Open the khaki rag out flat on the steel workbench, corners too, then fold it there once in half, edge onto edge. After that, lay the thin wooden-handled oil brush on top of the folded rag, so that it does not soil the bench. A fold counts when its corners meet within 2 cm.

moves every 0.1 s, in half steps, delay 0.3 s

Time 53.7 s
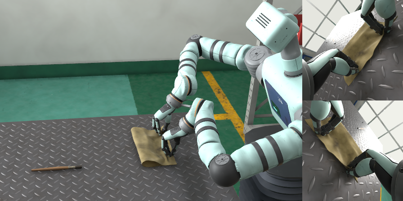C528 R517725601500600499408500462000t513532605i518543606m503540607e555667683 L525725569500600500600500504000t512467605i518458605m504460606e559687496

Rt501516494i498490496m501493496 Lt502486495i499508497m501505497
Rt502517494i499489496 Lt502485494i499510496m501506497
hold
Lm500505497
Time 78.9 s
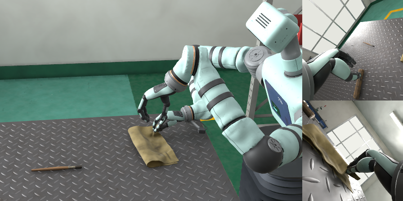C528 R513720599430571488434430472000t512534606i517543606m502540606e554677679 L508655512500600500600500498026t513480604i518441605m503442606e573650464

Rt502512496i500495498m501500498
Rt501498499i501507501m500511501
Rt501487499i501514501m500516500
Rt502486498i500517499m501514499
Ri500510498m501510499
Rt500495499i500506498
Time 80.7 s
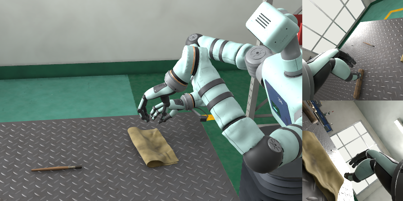C528 R511706597430571490440434455026t513520604i518559605m503558605e555662682 L508655512500600500600500498026t513480604i518441605m503442606e573650464

R465478463526476504500e482464473
R471482465526476504500e483466475
R469484463526478504500e480470469
R467486461524478503500e478472460
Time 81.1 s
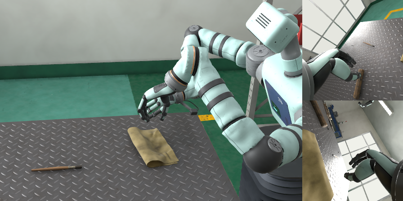C528 R503700591430571492450443435026t513520604i518559605m503558605e552655680 L508655512500600500600500498026t513480604i518441605m503442606e573650464

R466486457524476503500
R462488454526476504500
R461486452526478504500
R461486452526478504500
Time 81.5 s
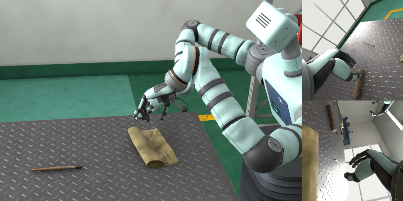C528 R494698581429570493466458416026t513520604i518559605m503558605e547646671 L508655512500600500600500498026t513480604i518441605m503442606e573650464

R462486454524478503500
R466488457522480503500
R469490461520482503500
R473490466520484503500
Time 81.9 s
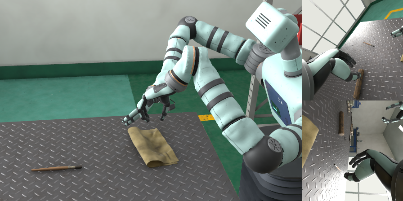C528 R485696570428569495483475405026t513520604i518559605m503558605e543638658 L508655512500600500600500498026t513480604i518441605m503442606e573650464

R476490470518486503500
R480490473514488502500
R485492480510490501500
R488492484508492501500
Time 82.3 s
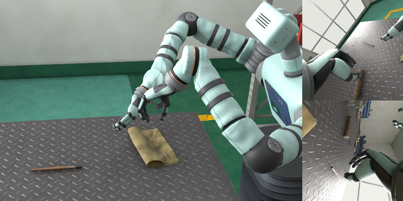C528 R478694562427569496496490401026t513520604i518559605m503558605e541630644 L508655512500600500600500498026t513480604i518441605m503442606e573650464

R493494493506496501500
hold
hold
R504496501
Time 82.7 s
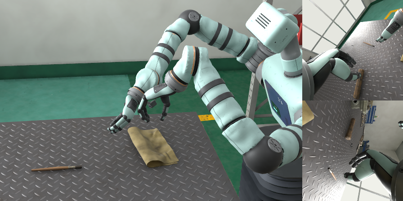C528 R475693558427568495502496400026t513520604i518559605m503558605e542626637 L508655512500600500600500498026t513480604i518441605m503442606e573650464

hold
Rt500499501i500502501
Rt500493502i499509502m500494497
Rt500482501i497520501m501482482
Rt500475499i496523499m501481469
Rt500477497i496521496m501486465
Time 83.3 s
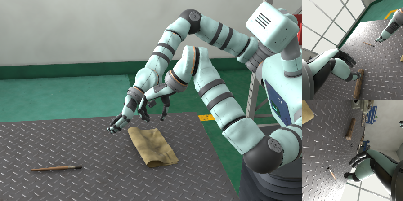C528 R474693558427568496502496400027t513520604i518559606m503558605e542626635 L508655512500600500600500498026t513480604i518441605m503442606e573650464

Ri498512497m501495476
Ri498505498m501498491
Ri499503499m500500495
hold
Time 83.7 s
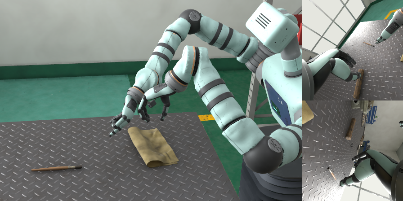C528 R475693558427568496502496400055t512494604i514585605m505537570e542626635 L508655512500600500600500498026t513480604i518441605m503442606e573650464

R502502502m500500498 L502502502
R500520502e488528498 L500518502500500498500e501502494
R498540500500500498500e479550505 L496538499e502506486
R498552500e474564512 L494550499e500520484
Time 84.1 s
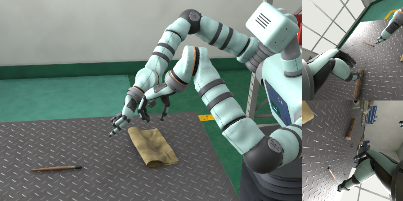C528 R475694558427568496502496400060t512490603i513589604m505537562e542626636 L508656512500600500600500498026t513480604i518441605m503442606e573650464

R498546502e475562517 L498544502e500522486
R504530503e482552515 L506528503500500500500e497520490
R508520503e483550518 L510520501e493524493
R506508501500500502500e485548520 L510510501500500502500e493522495
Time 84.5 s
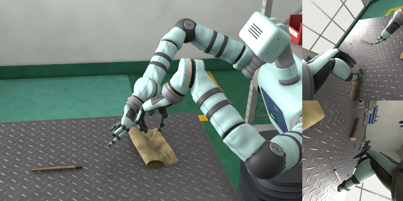C528 R473705558428569496502497400060t512490603i513589604m505536563e537638639 L506667512501600500600499498026t513480604i518441605m503442606e574653460

R504492501e489532517 L508494503e496504497
R504488501500500502500e495516507 L506488503
Re497506495
hold
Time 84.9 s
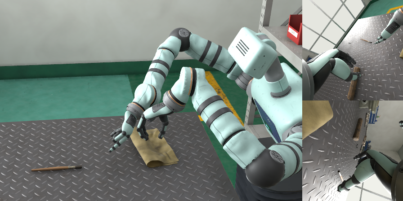C528 R474708558427569496502497400060t512490603i513589604m505536563e535646643 L508670512501600500600499498026t513480604i518441605m503442606e574656458

hold
hold
R488504498t500511502i500495502
R475506492t500516502i500490502
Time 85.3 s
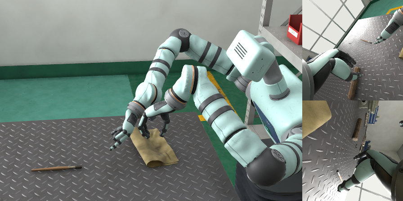C528 R475707558427568496502497400060t512490603i513589604m505536563e535647644 L508669512500600500600500498026t513480604i518441605m503442606e574655459

R464510487t500516501i500489501
R452514485t500512500i500488500
R442518481t500504500i500490500 L502498500
R438520479t500502500i500501500
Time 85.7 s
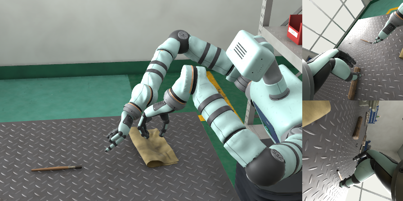C528 R470708557427568496502497400045t512501605i513581606m505536563e534648642 L508669512501600500600499498026t513480604i518441605m503442606e574655459

R438518481t500508500i500497500m500500499
R442512481t500501500i500499500m500500499e506516390
R450506483t500501500m500501500e499538413
R458508486i500496500m500500501e494554443
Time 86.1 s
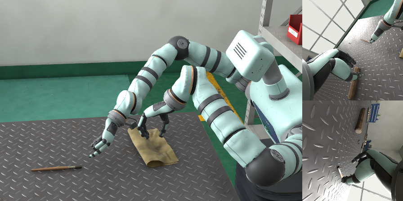C528 R455714552427569496502497400033t513510605i513574606m505536562e533648621 L508669512501600500600499498026t513480604i518441605m503442606e574655459

R465510489t500502500i500499500e489562462
R471510492t501507499i501494499m500500498e490564474
R477506495t501500500i500500499m500500499e493558481
R486504498t500498500i500499500e492548483
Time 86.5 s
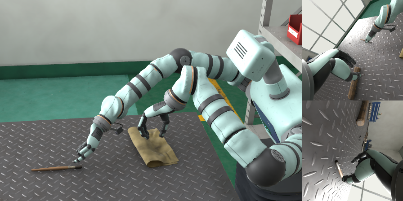C528 R444717548427568496502497400029t512511605i513569606m505537563e532656608 L508669512501600500600499498026t513480604i518441605m503442606e574655459

R494500499m500500501
hold
hold
hold
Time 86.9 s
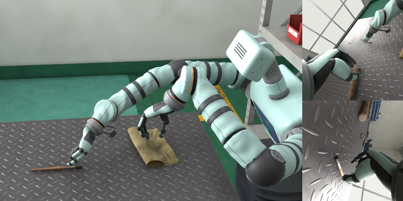C528 R440718547427568496502497400028t513512605i513568605m505537562e531663606 L508669512501600500600499498026t513480604i518441605m503442606e574655459

hold
hold
R505498507
R507496507
R507496507
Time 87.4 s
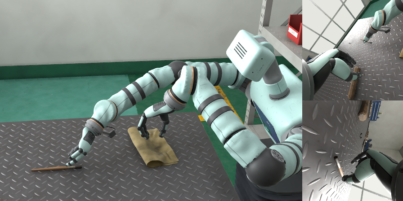C528 R440718547427568496502497400028t513511605i513567605m505537562e531663605 L508669512501600500600499498026t513480604i518441605m503442606e574655459

hold
hold
R500508502t500503500i500498500
R496520501t500505500i500495500
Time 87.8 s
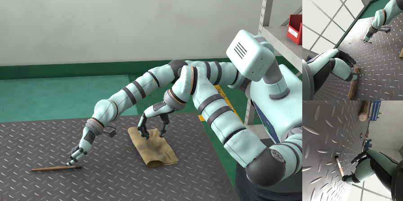C528 R440718548427568496502497400028t513511605i513567605m505537562e531663606 L508669512501600500600499498026t513480604i518441605m503442606e574655459

R495526503500498500500t500505500i500495500
R495526503t500505500i500495500
R495520503t500504500i500495500
R499512504t500501500i500498500
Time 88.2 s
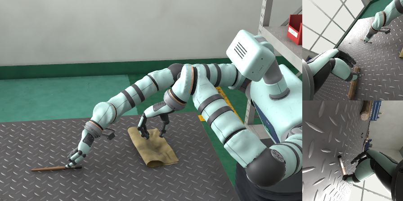C528 R439721547427568496502497400024t513514605i513564606m505537562e531666605 L508669512501600500600499498026t513480604i518441605m503442606e574655459

R504504503t500504499i500495499
Rt500502500i500499500
Rt500503499i500496499
Rt501507499i501493499m500500498
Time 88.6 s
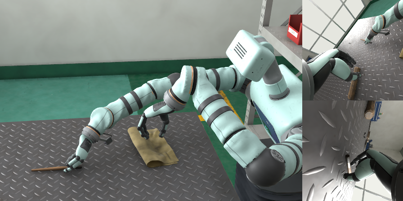C528 R437726547427568495503497400017t513518604i513559605m505537562e531675603 L508669512501600500600499498026t513480604i518441605m503442606e574655459

Rt500501500i500501500m500499500
R507496505t500499501m500500501
Rt500502501i499498501m500500501
Ri499497500
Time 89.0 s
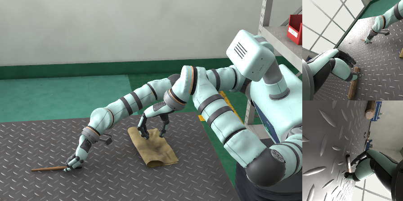C528 R437726547427568495503497400010t513523604i514554605m505537561e531675603 L508669512501600500600499498026t513480604i518441605m503442606e574655458

Rt501505500i500495500
Rt501506500i501494500
hold
Rt500505500i500495500
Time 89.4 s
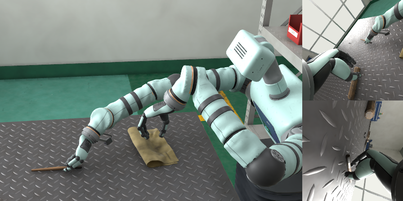C528 R437726547427568495503497400008t512524605i513554605m505536562e531675603 L508669512501600500600499498026t513480604i518441605m503442606e574655459

Rt500505500i500494500
hold
Rt501504498i501495498
Rt502508497i502492496m500500498
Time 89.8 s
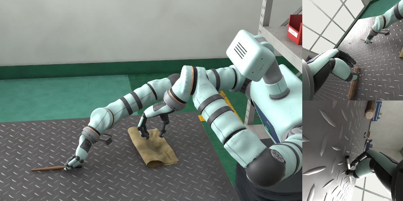C528 R437726547427568495503497400002t512529605i513549606m505537562e531675603 L508669512501600500600499498026t513480604i518441605m503442606e574655459

Rt501507497i501494497m500500497
hold
R509492505t501506498m500500497
R511482506
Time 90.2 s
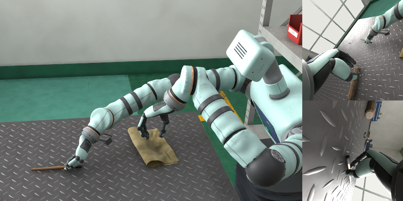C528 R437726547427568495503497400000t512530604i514548605m505537561e531675603 L508669512501600500600499498026t513480604i518441605m503442606e574655459

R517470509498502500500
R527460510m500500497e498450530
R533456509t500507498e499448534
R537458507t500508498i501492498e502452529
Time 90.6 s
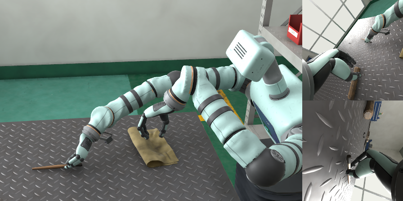C528 R438724547427568496503496400000t513530604i513548605m505537558e530673604 L508669512501600500600499498026t513480604i518441605m503442606e574655459

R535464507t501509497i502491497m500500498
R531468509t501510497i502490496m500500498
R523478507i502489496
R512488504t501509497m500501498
